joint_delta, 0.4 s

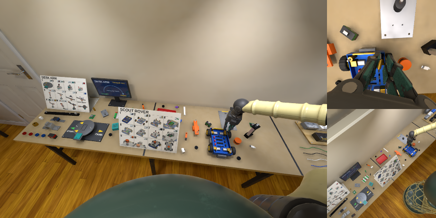R joints 102 79 46 106 81 58 -114, 576 -570 878, 1 -2 -100, -60 -80 0, 19. Torso joints 818. Base. Camera 129 -17 1666, 66 -12 -74, -18 -98 0

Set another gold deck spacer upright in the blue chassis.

R498519471614165525705500 B500500500
